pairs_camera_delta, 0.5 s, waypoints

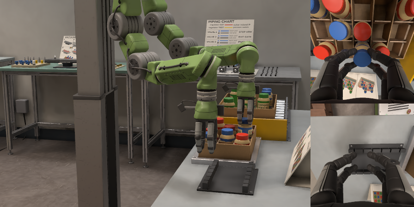R 159 135 1485, 2 98 18, 26 -18 95, 24, tips 19 -20 146, 18 20 146, -18 20 146, -18 -20 147. L 344 63 1820, 1 98 19, 27 -19 94, 22, tips 20 19 146, 18 -20 146, -18 -18 146, -18 19 145. Base. Camera 474, -1 -98 -19

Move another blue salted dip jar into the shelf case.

R: position x=+0 y=+0 z=+0 rotation rx=-0.1 ry=+0.0 rz=+0.0 grip=+1 thumb thumb_x=+0 thumb_y=+0 thumb_z=+0 index index_x=+0 index_y=+0 index_z=+0 middle middle_x=+0 middle_y=+0 middle_z=+0 ring ring_x=+0 ring_y=+0 ring_z=-1 | L: position x=+0 y=+31 z=+7 rotation rx=-0.4 ry=+0.0 rz=-0.4 grip=-15 thumb thumb_x=-1 thumb_y=-24 thumb_z=-11 index index_x=+2 index_y=+32 index_z=-17 middle middle_x=+2 middle_y=+32 middle_z=-16 ring ring_x=+2 ring_y=-31 ring_z=-17 | base forward=+0 left=+0 turn_left=+0.0
